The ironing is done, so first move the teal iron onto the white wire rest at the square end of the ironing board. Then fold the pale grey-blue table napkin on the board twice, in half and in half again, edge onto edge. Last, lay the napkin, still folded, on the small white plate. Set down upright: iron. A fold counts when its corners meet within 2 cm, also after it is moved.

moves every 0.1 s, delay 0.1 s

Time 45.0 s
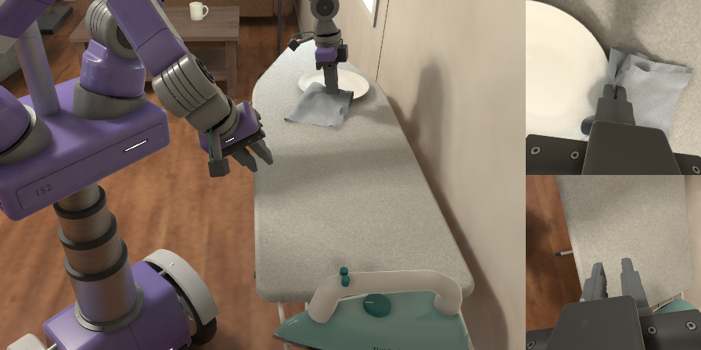C537 R498626430546581535587450501021e424540454 L547651546516598494468500405002e477549550

L512501537e501520516
L510503534
L509505529
L509506524
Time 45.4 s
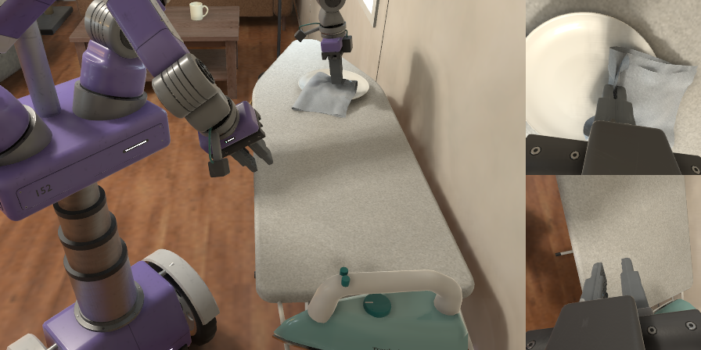C537 R498626430546581535587450501021e424541454 L552652563516598494468499405002e478559557

L507508521
L506509520
L506509519
L507508518
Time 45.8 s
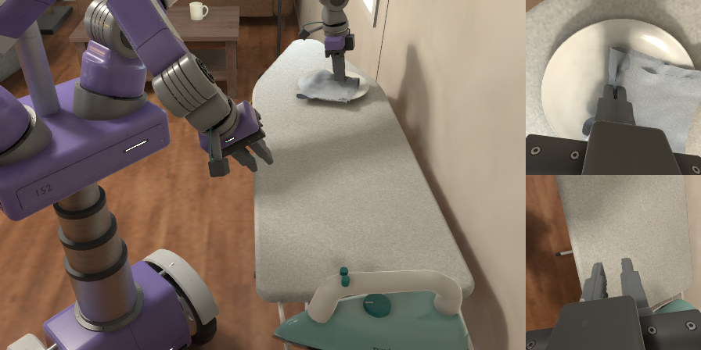C537 R498626430546581535587450501021e424541454 L555655571516598494468500405002e480565559

L506507516
L503505510
hold
hold
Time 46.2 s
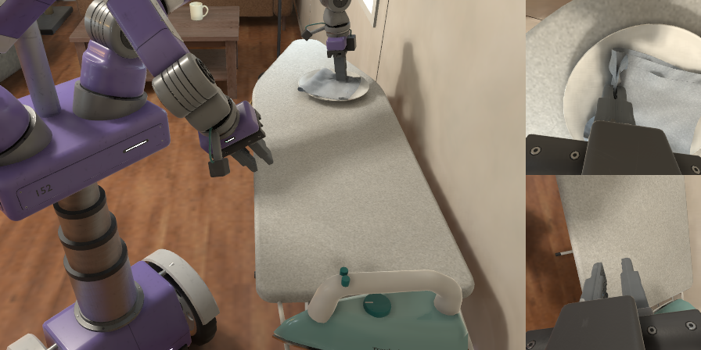C537 R498626430546581535587450501021e424541454 L557658578516598494468500405002e482572560

hold
L500500500500500500523
hold
hold
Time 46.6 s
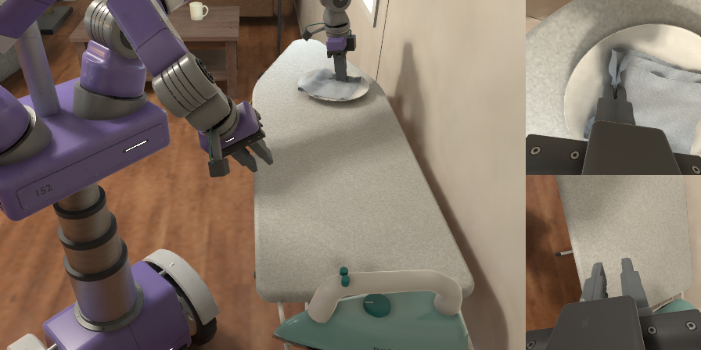C537 R498626430546581535587450501021e424541454 L557658578516598494468500405003e482571560

hold
hold
hold
L501499501502500499500
L502497504505500498500
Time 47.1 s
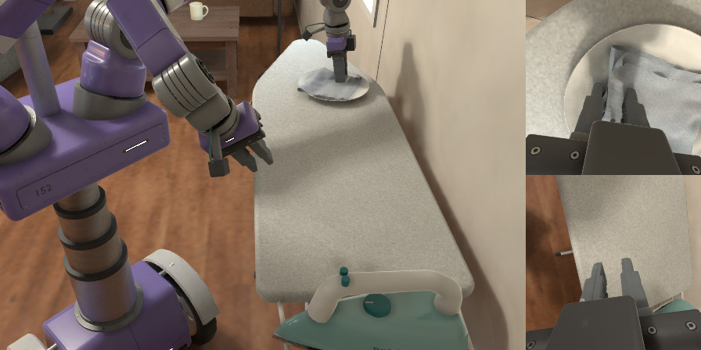C537 R498626430546581535587450501021e424541454 L557658578517598494468500405025e482571560

L503495508508500497500
L504495512510500497500
L506495516510500497500
L507497520508500498500
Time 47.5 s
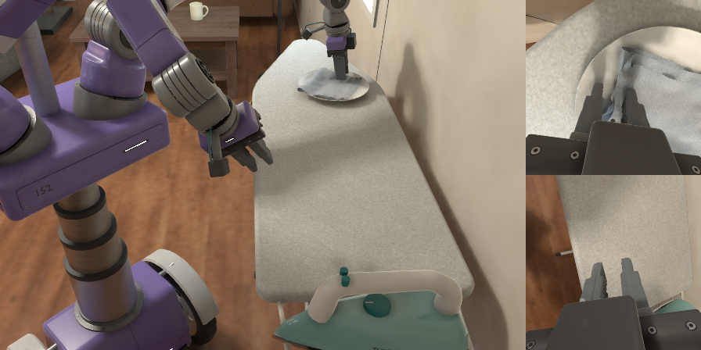C537 R498626430546581535587450501021e424541454 L559656582521598506468513406025e482567558

L506491519505500499500
L504480512
L496468501500500500507
L485460492498500500500
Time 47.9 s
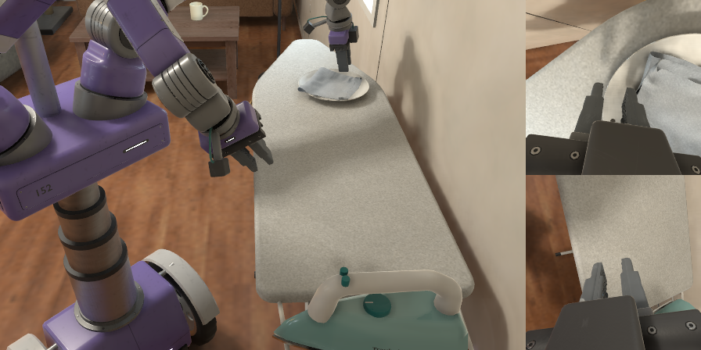C537 R498626430546581535587450501021e424541454 L561650588522597512468519407025e481565558

L475459484498500500517
L468462479e470451492
L465466477500500501527
L465469478
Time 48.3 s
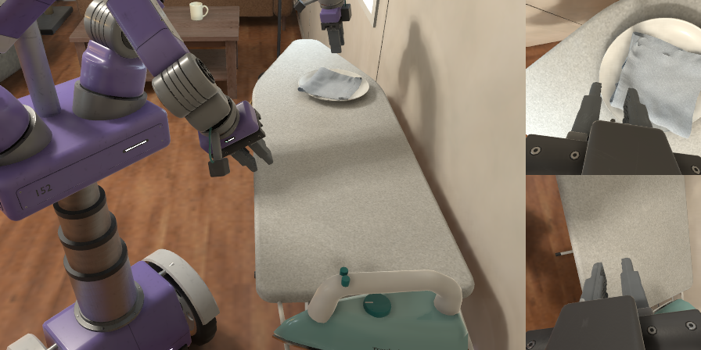C537 R498626430546581535587450502021e424541454 L550633581522597511468518407044e469544554

L471474481499500500505
L479482486
L488490492
L495496496500500501500
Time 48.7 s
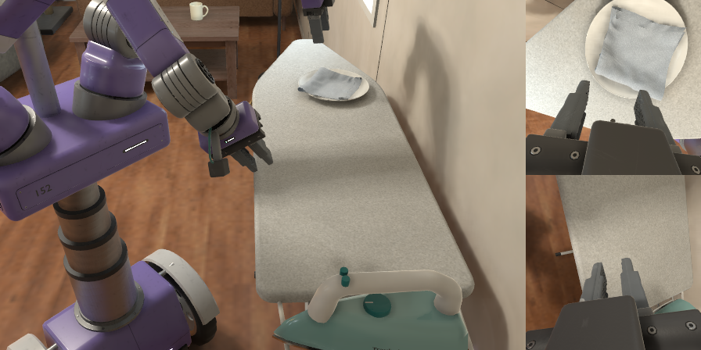C537 R498626430546581535587450501021e424541454 L539624574523597511468518407056e461533548

hold
hold
hold
hold
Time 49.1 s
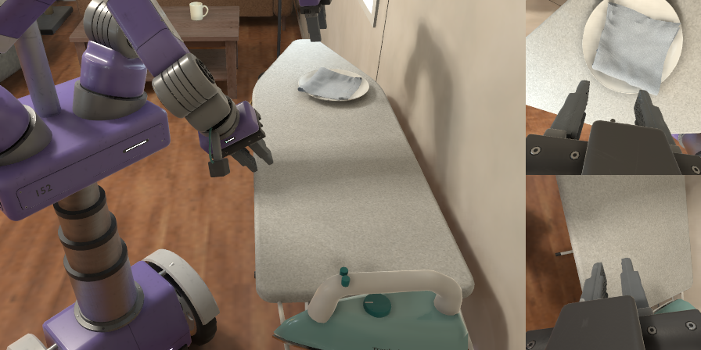C537 R498626430546581535587450501021e424541454 L538623573522597511468517407056e461533547

hold
hold
hold
hold
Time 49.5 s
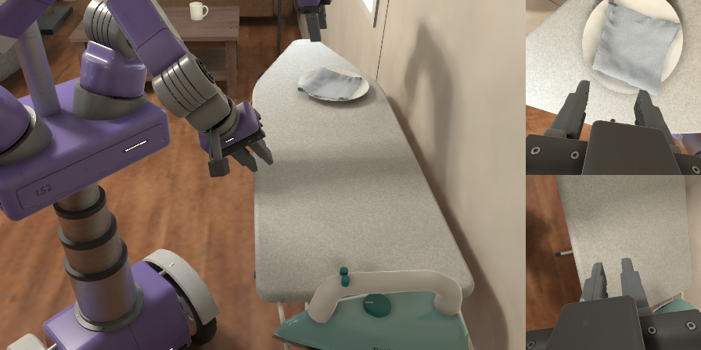C537 R498626430546581535587450501021e424541454 L538623573522597511468517407056e461533547

hold
hold
hold
hold
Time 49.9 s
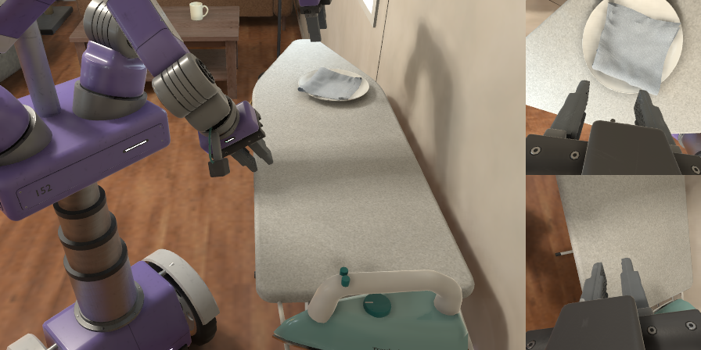C537 R498626430546581535587450501021e424541454 L538623573522597511468517407056e461533547

done
